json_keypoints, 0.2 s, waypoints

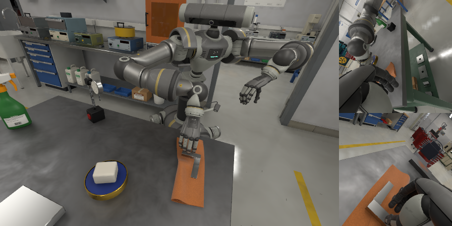R 615 -339 45, 1 -1 -100, 81 -59 1, 12, tips 12 27 105, 18 51 106, 3 52 105, -10 52 102, -24 52 92. L 544 -29 151, 17 -5 -98, 25 97 -1, 48, tips 12 -9 105, 18 -70 105, 3 -70 106, -10 -70 102, -23 -72 92. Camera 953 -603 453, -76 37 -53, 40 91 6
{"right": {"points": [613.2, -338.5, 164.7, 601.7, -329.9, 44.5, 627.4, -348.5, 44.9], "thumb": [12.2, 27.2, 104.8], "index": [18.0, 51.2, 105.7], "middle": [3.1, 52.1, 105.4], "ring": [-10.2, 52.1, 102.2], "little": [-23.5, 52.4, 91.7]}, "left": {"points": [523.8, -23.2, 269.5, 552.8, 3.7, 151.1, 535.4, -62.4, 151.6], "thumb": [12.4, -8.8, 104.5], "index": [17.6, -69.9, 105.5], "middle": [3.2, -69.5, 105.5], "ring": [-10.3, -69.6, 102.2], "little": [-23.0, -71.9, 92.0]}}

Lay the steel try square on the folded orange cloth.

{"right": {"points": [612.6, -337.8, 160.4, 594.9, -323.4, 39.8, 635.5, -354.8, 41.1], "thumb": [12.2, 17.2, 104.7], "index": [18.0, 61.7, 105.6], "middle": [3.2, 61.8, 105.4], "ring": [-10.2, 61.7, 102.1], "little": [-23.5, 61.9, 91.7]}, "left": {"points": [523.8, -23.2, 269.5, 552.7, 3.5, 151.1, 535.5, -62.2, 151.6], "thumb": [12.2, -8.7, 104.4], "ring": [-11.1, -69.9, 102.7], "little": [-23.7, -71.4, 92.2]}}
